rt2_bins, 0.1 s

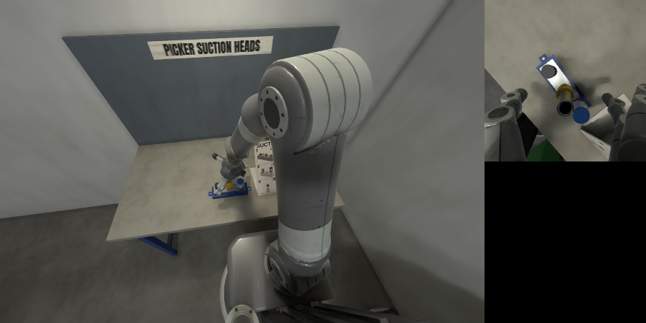R 454 162 125, 13 17 -98, 78 -62 0, 142, tips 0 -84 176, 30 124 158, 0 82 179, -30 124 157. Base. Head -7 52. Camera 16 148 819, 62 -8 -78, -12 -99 0

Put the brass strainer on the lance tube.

0 138 133 138 126 130 122 43 128 130 128 128 128 128 128 124 128 128 128 128 128 128 128 128 128
